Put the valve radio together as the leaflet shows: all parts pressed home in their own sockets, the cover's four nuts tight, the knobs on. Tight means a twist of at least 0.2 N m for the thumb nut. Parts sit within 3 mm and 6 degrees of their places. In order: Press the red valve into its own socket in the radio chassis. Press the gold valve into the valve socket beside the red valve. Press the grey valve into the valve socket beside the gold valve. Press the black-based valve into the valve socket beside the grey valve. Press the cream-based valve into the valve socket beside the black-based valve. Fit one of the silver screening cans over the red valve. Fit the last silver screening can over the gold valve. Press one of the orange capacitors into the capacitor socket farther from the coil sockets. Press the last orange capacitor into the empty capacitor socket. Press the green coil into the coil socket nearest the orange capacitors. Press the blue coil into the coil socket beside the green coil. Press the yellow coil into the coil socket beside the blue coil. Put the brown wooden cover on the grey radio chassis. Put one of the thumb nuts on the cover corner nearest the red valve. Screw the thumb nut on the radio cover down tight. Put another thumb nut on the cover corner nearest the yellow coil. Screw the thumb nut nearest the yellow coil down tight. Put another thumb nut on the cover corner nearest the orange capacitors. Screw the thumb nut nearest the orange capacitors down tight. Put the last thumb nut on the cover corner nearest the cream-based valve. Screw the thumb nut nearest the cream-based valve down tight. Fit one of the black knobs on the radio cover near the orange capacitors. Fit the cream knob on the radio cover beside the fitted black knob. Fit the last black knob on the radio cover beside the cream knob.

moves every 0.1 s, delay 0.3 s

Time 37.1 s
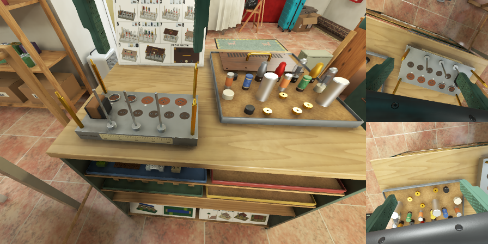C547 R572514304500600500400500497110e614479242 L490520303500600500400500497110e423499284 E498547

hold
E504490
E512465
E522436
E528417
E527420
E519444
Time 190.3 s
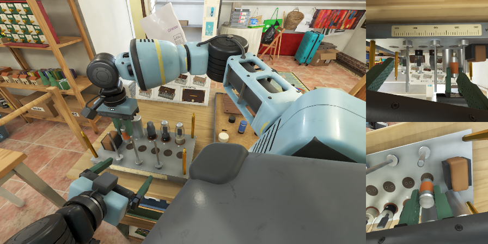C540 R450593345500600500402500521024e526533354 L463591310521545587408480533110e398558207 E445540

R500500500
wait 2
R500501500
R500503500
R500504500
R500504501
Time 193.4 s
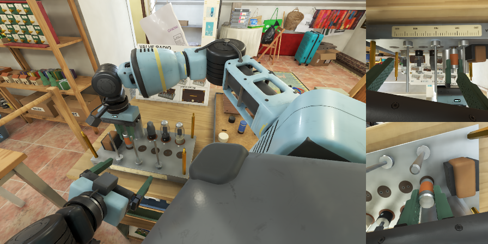C540 R450599346501600500402501522024e526536355 L463592310521545587408480533110e398558207 E445540

R500504501
R500506501
R500507500
R500507500
R500507500
R500508501500500500500
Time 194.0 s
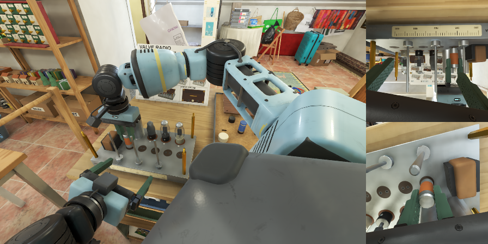C540 R450600346500600500402500522024e526536355 L463592310521545587408480533110e398558207 E445540

hold
R500507501
hold
R500507500
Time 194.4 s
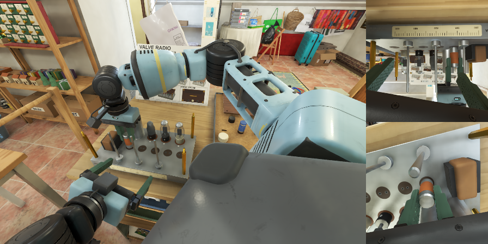C540 R452603347500600500402500521024e528538356 L466594311520545587408480532110e401560208 E445540

R500508500
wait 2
R500502501
R500504501500500500514
R500504501500500500512
hold
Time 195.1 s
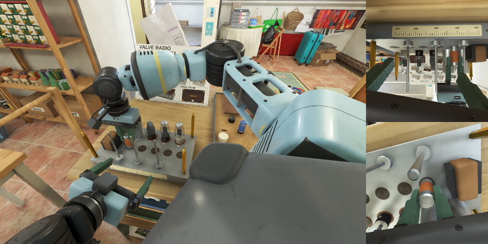C540 R452601348500600500402500521024e528536357 L466591312521545587408480533110e401558209 E445540

hold
hold
hold
R500490500
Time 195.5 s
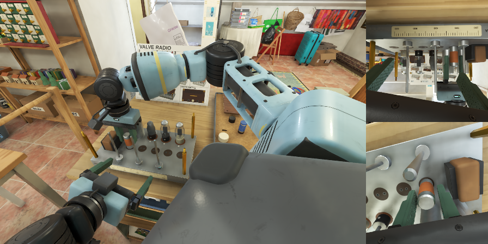C540 R450602346500600500402500521036e526537355 L463592310521545587408480533110e398558207 E445540

R500479501
R499470501
R499467501
R499461500e501486498
R502457500
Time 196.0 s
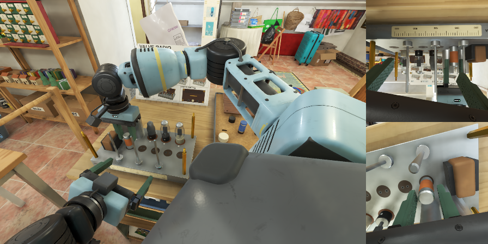C540 R450598346500600500402500521036e526534354 L463592310521545587408480533110e398558207 E445540

R511457504
R523463508
R536473514e534497504
R545486518
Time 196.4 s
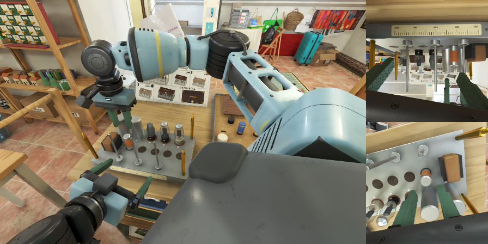C540 R450580344500600500402500521036e527527352 L464590308521545587408479533110e399556205 E445540

R548495521
R546494521500499500510
R546499520
R546499520
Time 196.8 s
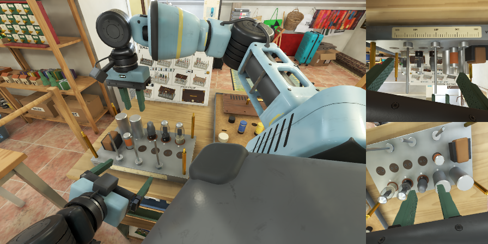C540 R466572353500600500402500521036e543528357 L466595311521545587408480532110e402561208 E445540

R548501519e541517496
R550502517
R550503514
R549502511
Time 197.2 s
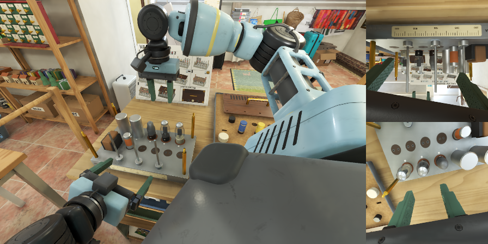C540 R484568360500600500402500521046e559529354 L463592310521545587408480533110e398558207 E445540

R549501508500499500500
R550501506
R552501504
R551502502500500499500
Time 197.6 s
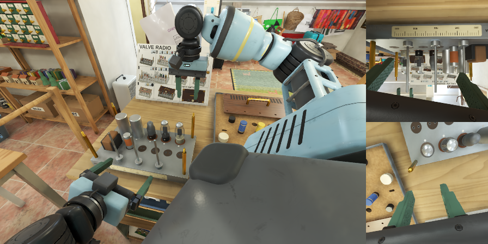C540 R505569366500600500402500521046e577537350 L463592310521545587408480533110e398558207 E445540

R546502499e530515479
R541502498e529505477
R541502497e530500474 Le499501501
R548504498500499499500e532501470
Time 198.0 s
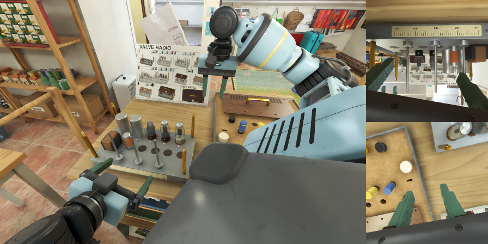C540 R527570368499600500402499520046e593548343 L463592310521545587408480533110e398558207 E445540

R556500498e534501465 Le497505502
R556496497e531498463
R553502496e526502464
R551501497
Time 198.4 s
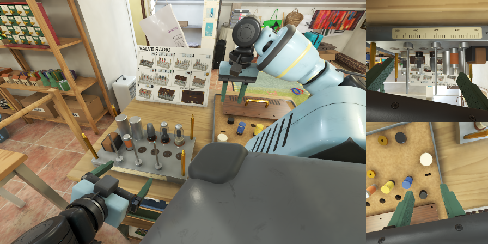C540 R546571365501600499402501519046e606549330 L463592308521546586408480533110e399558204 E445540

R550504496e519502466
R549504496
R545508495
R538515496
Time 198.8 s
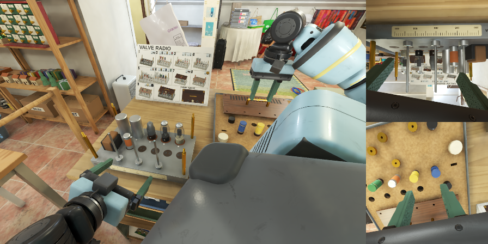C540 R569570365500600500402500518046e618549316 L464591308520545587408480532110e400557205 E445540

R529523498
R520526498
R512526499
R506525499
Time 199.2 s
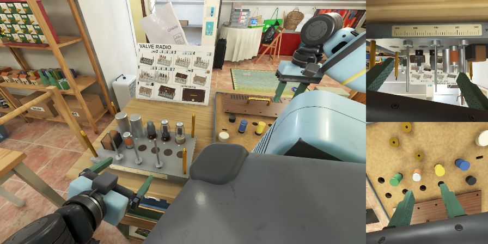C540 R588574363500600500402500519046e623552303 L463590310521545587408480533110e398558207 E445540

R502521500
R499516500e501501496
R498511500
hold
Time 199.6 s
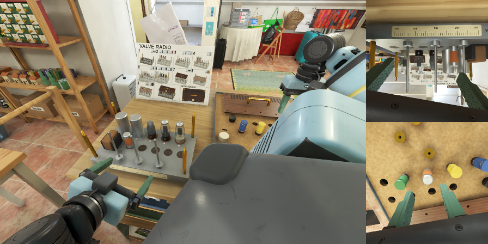C540 R595585363500600500402500519046e625555296 L463591310521545587408480533110e398558207 E445540

R500501500500499500500
hold
R500500500500500500500
hold
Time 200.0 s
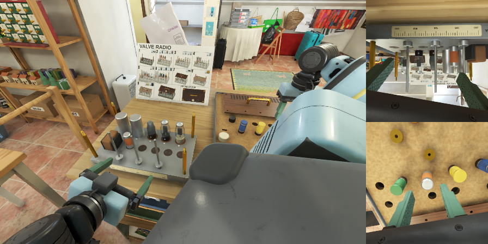C540 R594591363500600500402500519046e625556295 L463591310521545587408480533110e398558207 E445540

hold
R500505500e501497498
R500511500
R500517501
R500520502
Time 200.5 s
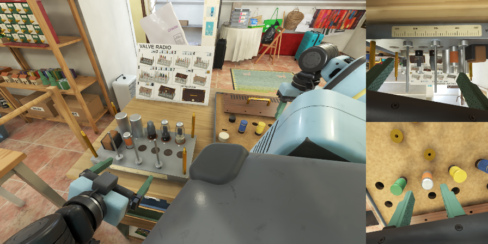C540 R594591363500600500402500518046e625556295 L463591310521545587408480533110e398558207 E445540

R499522501
R499523500
R499518499
R500512499
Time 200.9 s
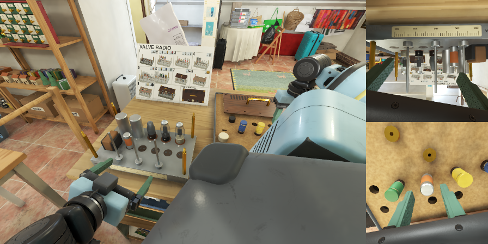C540 R594599363500600500402500518046e625557294 L463592310521545587408480533110e398558207 E445540

R500506500
hold
hold
R500500500500500500493
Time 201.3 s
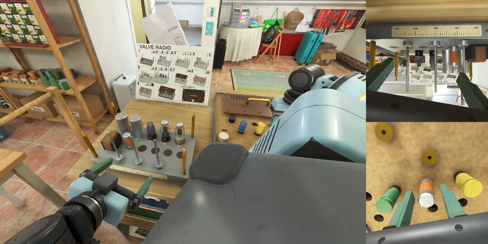C540 R594606363500600500402500518046e625559293 L463591310521545587408480533110e398558207 E445540

hold
R500500500500500500493
hold
R500500500500500500493
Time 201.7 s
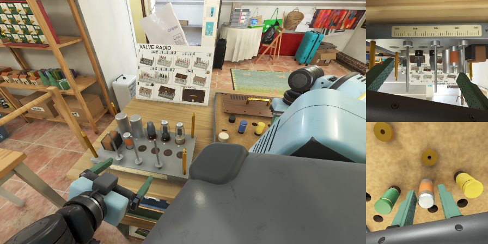C540 R594606363500600500402500518039e625560293 L463591310521545587408480533110e398558207 E445540

hold
R500500500500500500493
hold
R500500500500500500493
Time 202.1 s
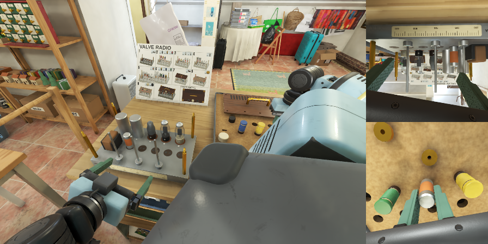C540 R594606363500600500402500518025e625560293 L463591310521545587408480533110e398558207 E445540

R500500500500500500504
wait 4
R500494499e501495500
R499488499
R499483499
R500479499
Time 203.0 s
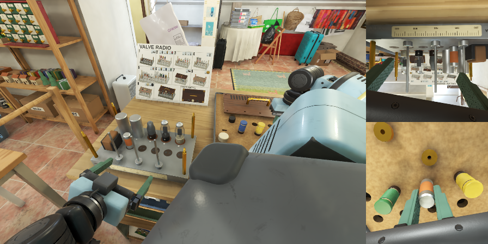C540 R594606363500600500402500518024e625560293 L463591310521545587408480533110e398558207 E445540

R502475500
R502472501
R501468501
R499465501
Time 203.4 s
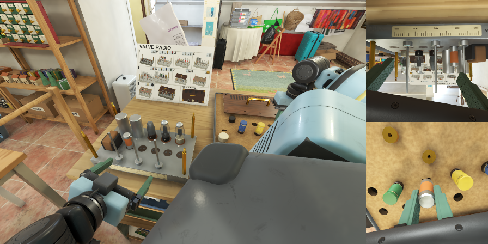C540 R594598363500600500402500518024e625557294 L463592310521545587408480533110e398558207 E445540

R490463500
R479465501
R466476502e493489524
R455487504
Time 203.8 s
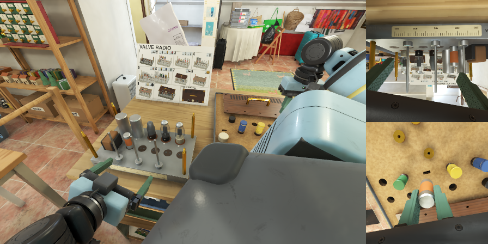C540 R594584363500600500402500518024e625554297 L463592310521545587408480533110e398558207 E445540

R449493505
R447497505
R447496505500501501500
R447497504
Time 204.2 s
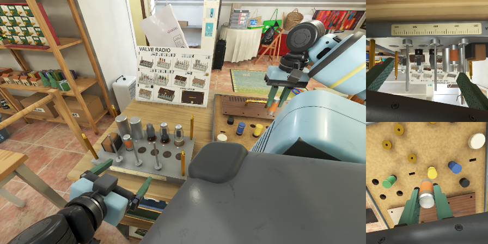C540 R578574363501600500402501518024e622549305 L463591308521545587408480533110e399557205 E445540

R447495503
R446493503
R446492503
R447493502500501500500e463496535
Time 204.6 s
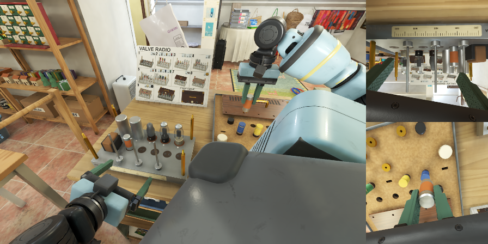C540 R555572365500600500402500519024e614547321 L463591308521545587408480533110e399557205 E445540

R449491501
R450489499
R448489496
R447492492e460485521
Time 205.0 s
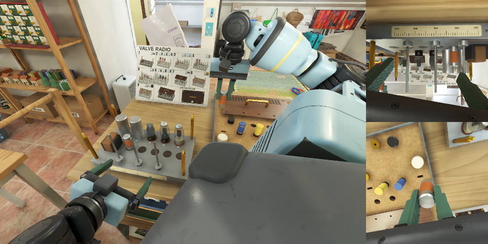C540 R532569366501600500402501519024e600543336 L464591308521545587408480533110e399557205 E445540

R448494488
R450495485500501501500e462482513
R453496482
R453494480e462480508
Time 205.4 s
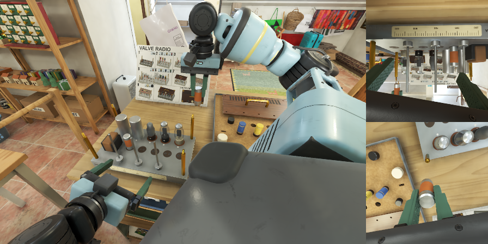C540 R510564363501600500402501520024e582539347 L464590308521545587408479533110e399557205 E445540

R454498477500500500500 Le498504502
R454497477e460481503
R455500477
R454495478
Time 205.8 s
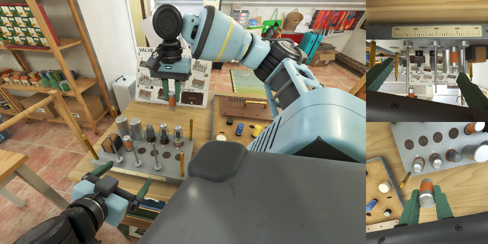C540 R488567356500600500402500520024e564536354 L463595309520545587408480532110e400561204 E445540

R458511478
R465520483e468502499
R479531489
R492538494
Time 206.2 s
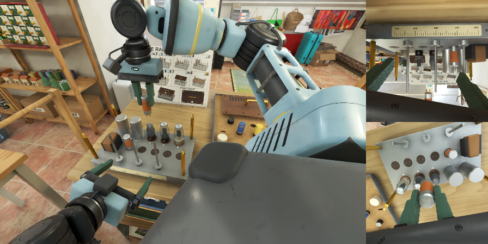C540 R469563346501600500402501521024e547524353 L463591308521545587408480533110e399557205 E445540

R499537497
R501534499e502515503
R501529499
R501525499500501500500
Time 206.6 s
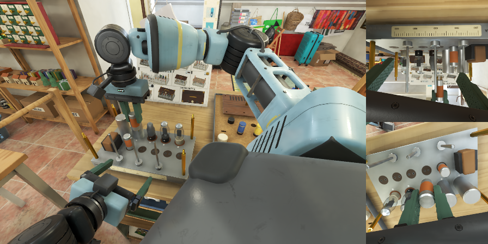C540 R462576341501600500402501521024e538526353 L464590308521545587408480533110e399557205 E445540

R500519500e500499500
R500518500
R499513500
R500511500
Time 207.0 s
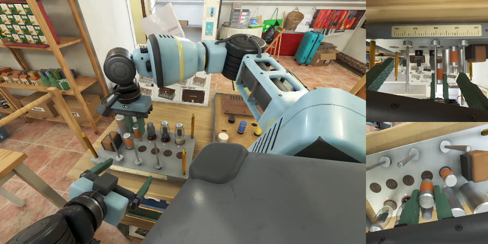C540 R462588341500600500402500521024e538532355 L464591308520545587408480532110e400557205 E445540

hold
hold
hold
R500500500
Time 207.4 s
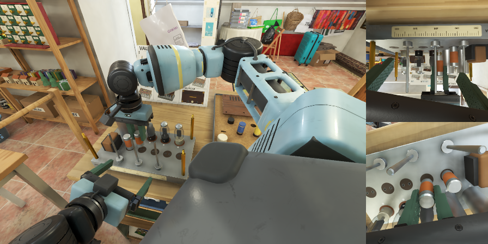C540 R462594341500600500402500521024e538532354 L464591308521545587408480533110e399557204 E445540

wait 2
R500502500
R500504500
R500504500
R500503501
R500504501
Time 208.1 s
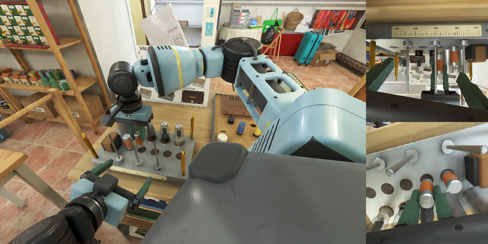C540 R462594341500600500402500521024e537532354 L464591308521545587408480533110e399557205 E445540

R500504500
hold
hold
R500500500
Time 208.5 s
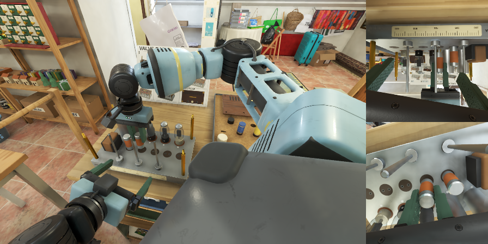C540 R462596341500600500402500521024e537533354 L464591308521545587408480533110e399557205 E445540

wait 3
R500501501
Re499495499
R500501500
R499502499
R501505499
R500502500
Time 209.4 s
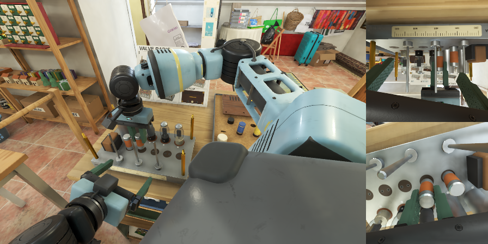C540 R462597341500600500402500522024e537532354 L464591308521545587408480533110e399557204 E445540

R500502500
R500503500
R500504500
hold
